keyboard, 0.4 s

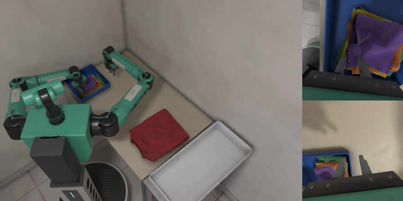R -300 1382 1346, 0 100 0, 71 0 -71, 36. L -537 1495 1277, 8 99 7, 74 -10 67, 34. Base. Camera 1543, 0 79 61, 100 0 0

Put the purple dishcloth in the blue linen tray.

L> d1 r1 k1 j1
